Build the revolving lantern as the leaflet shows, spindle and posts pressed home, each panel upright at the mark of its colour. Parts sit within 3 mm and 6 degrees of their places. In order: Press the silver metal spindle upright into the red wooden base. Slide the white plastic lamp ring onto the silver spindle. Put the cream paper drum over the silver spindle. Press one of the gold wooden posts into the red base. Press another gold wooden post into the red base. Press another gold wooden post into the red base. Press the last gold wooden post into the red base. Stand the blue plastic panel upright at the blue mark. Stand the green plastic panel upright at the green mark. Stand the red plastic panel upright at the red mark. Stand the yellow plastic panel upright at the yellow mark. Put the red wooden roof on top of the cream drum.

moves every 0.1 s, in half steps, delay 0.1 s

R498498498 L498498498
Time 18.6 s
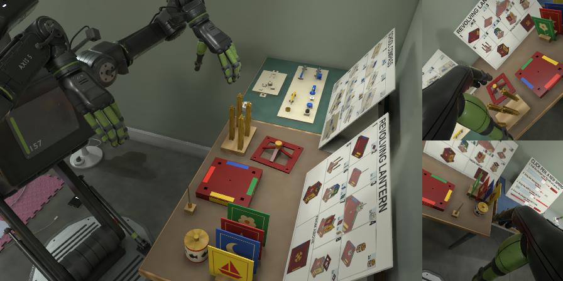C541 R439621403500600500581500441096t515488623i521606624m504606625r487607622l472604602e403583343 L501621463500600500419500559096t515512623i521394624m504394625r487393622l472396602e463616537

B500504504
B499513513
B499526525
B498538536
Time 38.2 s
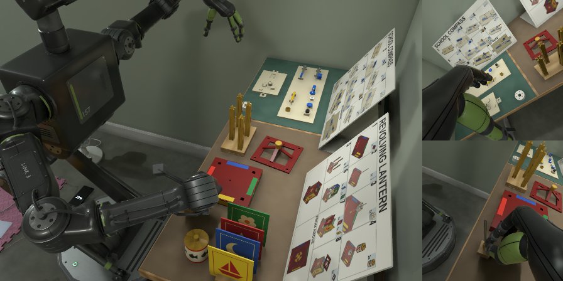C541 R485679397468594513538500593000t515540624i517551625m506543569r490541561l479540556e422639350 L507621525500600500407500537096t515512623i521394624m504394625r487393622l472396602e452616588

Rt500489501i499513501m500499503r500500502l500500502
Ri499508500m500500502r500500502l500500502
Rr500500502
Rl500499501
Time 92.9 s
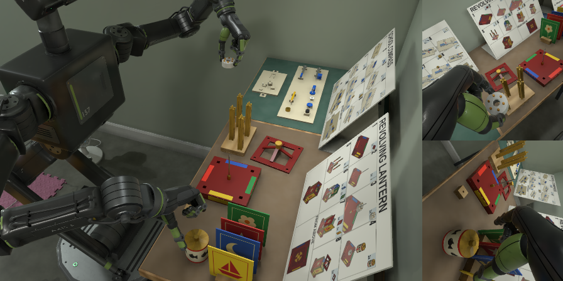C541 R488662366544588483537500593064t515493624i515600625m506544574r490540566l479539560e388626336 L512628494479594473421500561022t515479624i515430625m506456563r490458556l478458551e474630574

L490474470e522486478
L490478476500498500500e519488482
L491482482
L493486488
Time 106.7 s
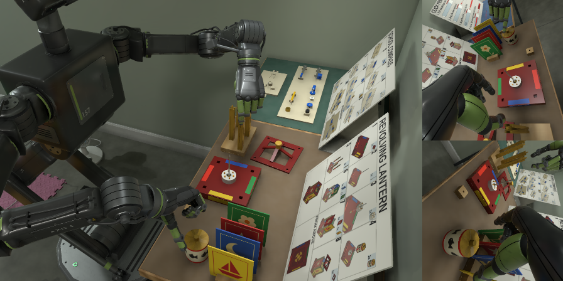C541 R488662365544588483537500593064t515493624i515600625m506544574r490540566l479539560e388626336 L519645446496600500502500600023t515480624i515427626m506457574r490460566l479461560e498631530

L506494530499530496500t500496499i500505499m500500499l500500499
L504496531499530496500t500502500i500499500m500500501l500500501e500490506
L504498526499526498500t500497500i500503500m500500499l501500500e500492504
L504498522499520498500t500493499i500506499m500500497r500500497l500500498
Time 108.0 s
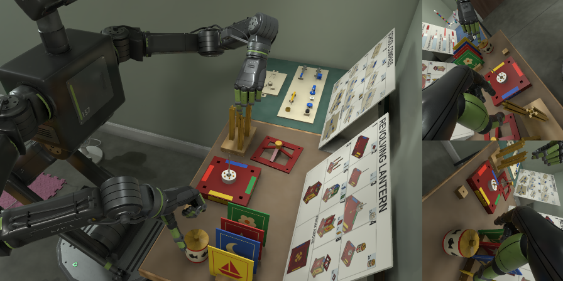C541 R488662365544588483537500593064t515493624i515600625m506544574r490540566l479539560e388626336 L522644456500600499537501593020t515478624i515429626m506457574r490460566l479461559e497630532

Rt500497499i507505499m499528544
Rt501496499i507504499m500552544
Ri505503499m501552527
Rm501538508
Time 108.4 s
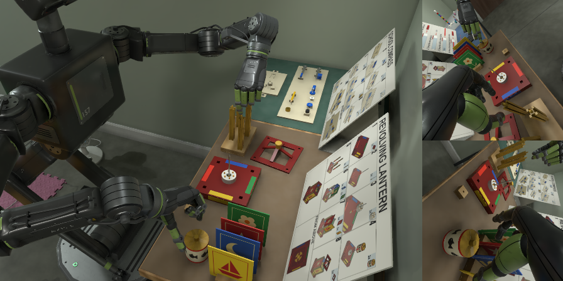C541 R488662365544588483537500593087t515489623i522604625m505579623r490540566l479539560e388626336 L522644455500600499537501593020t515478624i515429626m506457574r490460566l479461559e497630532

Rm501518500
hold
Rt500501500i500503499m500502500
R499500503
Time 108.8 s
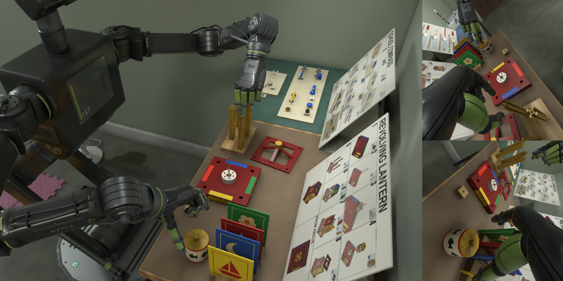C541 R488662365544588483537500593096t515488623i523602625m506606625r490540566l479539560e388626336 L522644455500600499537501593020t515478624i515429626m506457574r490460566l479461559e497630532

R501504504t500503501i500501499m500499500
R502510506i501500500m500497500
R502514506499500498500t500505501i501497500m500495500
R502518506i500502499m500499500
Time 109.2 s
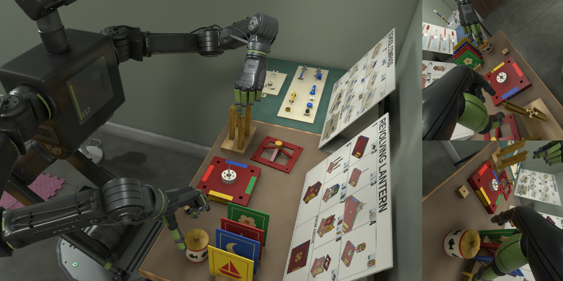C541 R489664366544588483537500593096t515491624i523601626m506604625r490540566l479539560e389627336 L522644455500600499537501593020t515478624i515429626m506457574r490460566l479461559e497630532

R503520503t500508502i500501500m500498501r500500499l500500499
R501522502t499503500i500502499m500495500r500500501l500499500
R501524502t499504500m500495500r500500501
R499522503t500501499i500499499m500496500r500500501
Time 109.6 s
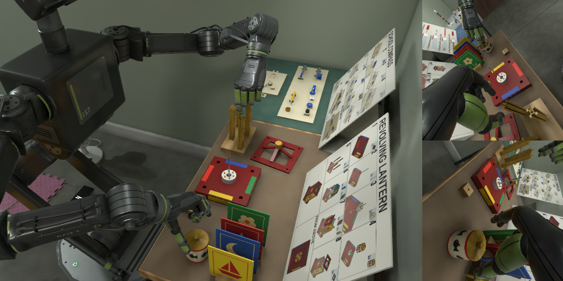C541 R489669366544588483537500593087t515497625i523599626m506599625r490540566l479539559e389628336 L522644455500600499537501593020t515478624i515429626m506457574r490460566l479461559e497630532

R496522501t500502499i500497499m500495500
R497522499t500502500i500497500
R500522500t500503500i500496500m500496500
R499520503i500499500m500499500r500500499l500501500
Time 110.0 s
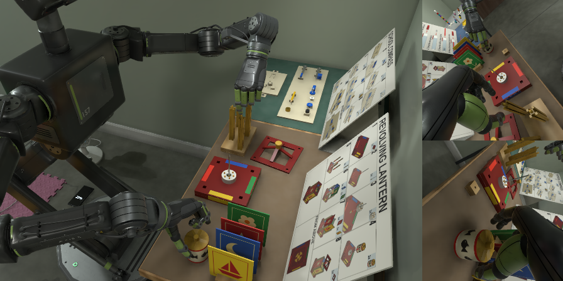C541 R489674366544588483537499593080t515500624i523596625m506594625r490540567l479539560e389630336 L521644455500600499537501593020t515478624i515429626m506457574r490460566l479461559e497630532

R499514503t500507500i500497500m500498500r500500498l500501499
R499510503t500501500i501500500m500499500r500500499l501500500
R499506503t500506501i500496501m500496500r500500499l501500499
R498502501t500497500i500498500m501500500r500500501l500500501
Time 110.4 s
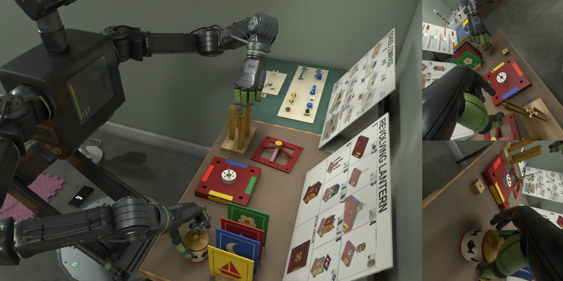C541 R489678366544588483537500593074t515504625i524594626m506592625r490540565l479539559e389632336 L522644455500600499537501593020t515478624i515429626m506457574r490460566l479461559e497630532

hold
Rm500501500
hold
Rt500503500i500497500m500497500
R499498498i500499500m500498500r500500499l501500499
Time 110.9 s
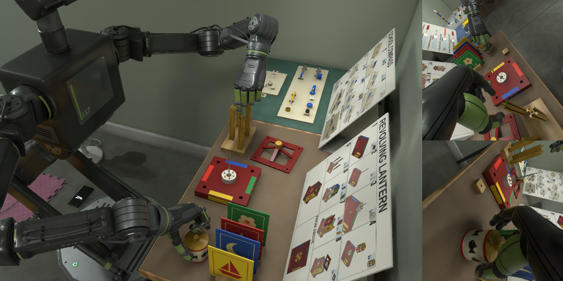C541 R489678366544588483537500593075t515502625i524592626m506591625r490540566l478539560e389632336 L522644455500600499537501593020t515478624i515429626m506457574r490460566l479461559e497630532

Ri500496500m500496500r499500500l501500500
R499498498t500503500i500496500m500495500r499500500
Rt500503500i500496500m500495500r500500501
Rt500503500i500496500m500495500
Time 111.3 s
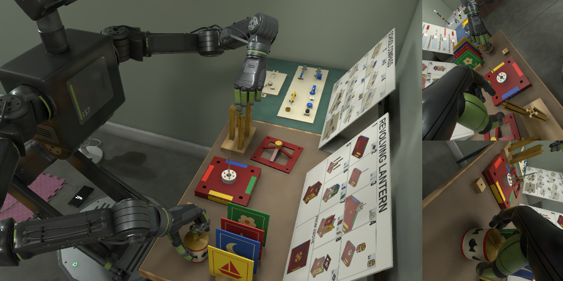C541 R489678366544588483537499593066t515506625i524587626m506586625r489540566l479539560e389632336 L522644455500600499537501593020t515478624i515429626m506457574r490460566l479461559e497630532

Rt500503500i500496500m500495500
Rt500503500i500496500m500495500
Rt500503500i500495500m500495500
Rt500503500i500495500m500495500
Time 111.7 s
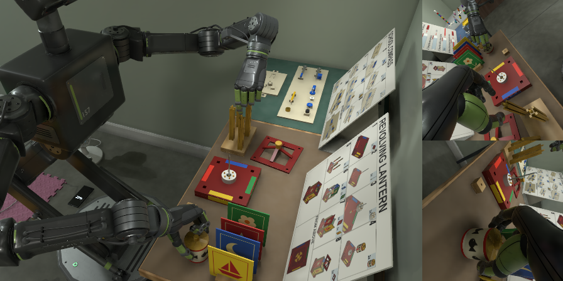C541 R489678366544588483537500593058t515509625i524583626m506580625r490540567l479539560e389632336 L522644455500600499537501593020t515478624i515429626m506457574r490460566l479461559e497630532

Rt500504500i500495500m500495500
Rt500499500i500495500m500500499
Rt500501500i500499500m500499500
Rt500506499i500498499m500497499r500500498l500500498
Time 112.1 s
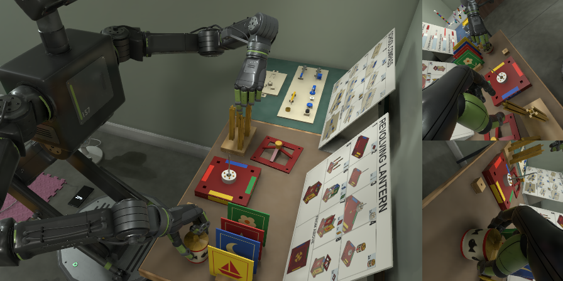C541 R489678366544588483537500593054t515509625i524578626m506578625r490540567l479539560e389632336 L522644455500600499537501593020t515478624i515429626m506457574r490460566l479461559e497630532

Rt500511499i500498499m500495499r500500497l500500497
Rt500510499l501500497
Rt500510500i500495500m500494499r500500497l501500497
Rr500500497
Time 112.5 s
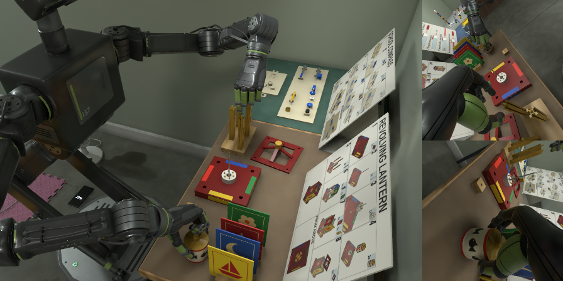C541 R489678366544588483537500593052t515511624i524579625m506577625r490540564l479539557e389632336 L522644455500600499537501593020t515478624i515429626m506457574r490460566l479461559e497630532

Rl500500498
R498496501r500500497l500500498
R496490501
R494482502t501510499r500501497l500501498
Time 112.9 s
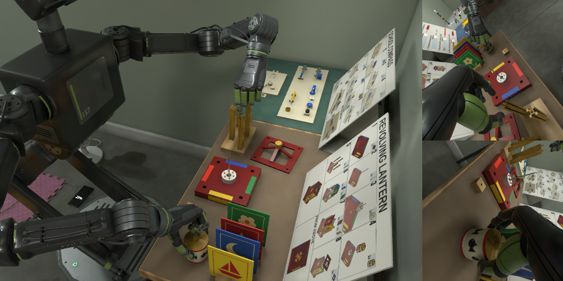C541 R489678365544588483537500593052t515510625i524578625m506577625r490540560l479539554e389632336 L522644455500600499537501593020t515478624i515429626m506457574r490460566l479461559e497630532

R493472505
R491466506
R492458507r500501498l500501498
R493454509e499482498
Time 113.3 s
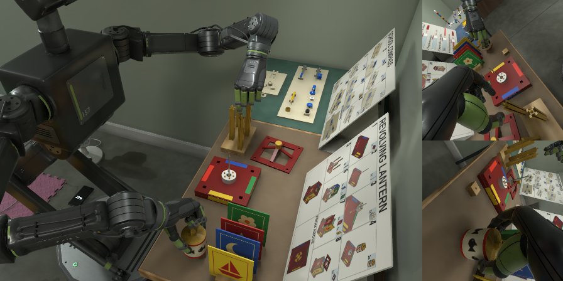C541 R488672366544588483537500593052t516511624i524578625m506577625r490541558l479540553e387630336 L522644455500600499537501593020t515478624i515429626m506457574r490460566l479461559e497630532

R496450517e504478499
R501448525r499501499l500501499
R506448532
R508448536
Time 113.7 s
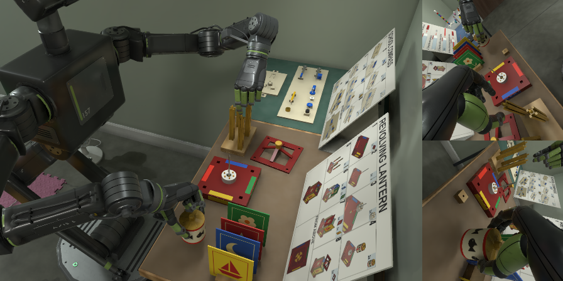C541 R488662370544588483537500593052t516511624i524578625m506577625r490542556l478542551e388626336 L521644455500600499537501593020t515478624i515429626m506457574r490460566l479461559e497631532

R510452537
R514456540
R514462542
R514466540
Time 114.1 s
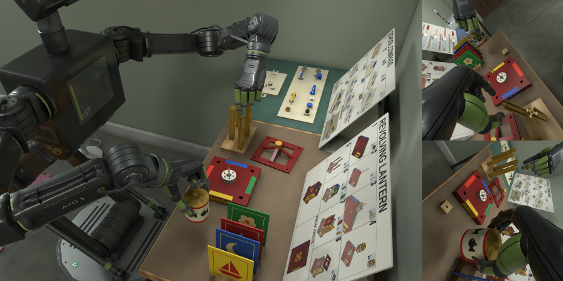C541 R491652378544588483537500593052t516511624i524578625m506577625r490542556l478542551e394623336 L522644455500600499537501593020t515478624i515429626m506457574r490460566l479461559e497631532

R515472537
R517478536500502500500
R516484541500504500500
R516486545500506500500e535484512
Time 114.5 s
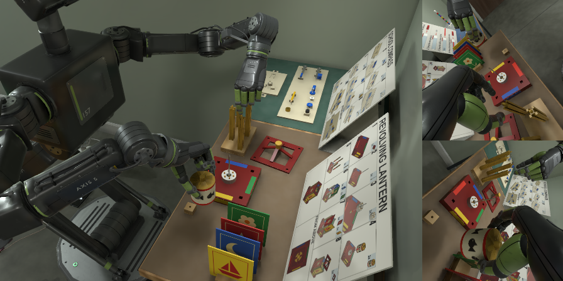C541 R494647386544588482538500593052t516511624i524578625m506577625r490542556l478542551e401621338 L522644456500600499537501593020t515478624i515429626m506457574r490460566l479461559e497631532

R519486548500508500500e541480516
R522484549499510498500e544480519
R523488553499510498500e548484522
R521488554499508498500e546484523
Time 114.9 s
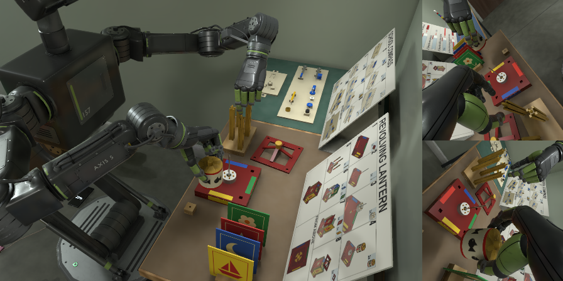C541 R499645396543588479544500590052t516511624i524578625m506577625r490542556l478542551e409617341 L522644456500600499537501593020t515478624i515429626m506457574r490460566l479461559e497630532

R519492553500508500500
R521490552500508500500
R520492550
R517496549500502500500
